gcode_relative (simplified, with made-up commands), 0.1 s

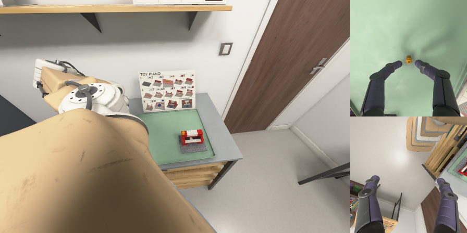R 282 -200 456, 0 0 -100, 0 100 0, 126, tips 0 -74 146, 0 74 147. L 70 617 41, 0 0 -100, 39 92 0, 28, tips 0 22 146, 0 -22 147. Base. Head 58 46. Camera 57 70 651, 37 59 -72, 84 -54 0

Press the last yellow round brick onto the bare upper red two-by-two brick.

T2 G91 G1 X0.0 Y-0.5 Z-4.8 A0.0 B0.0 C0.0 S27.4
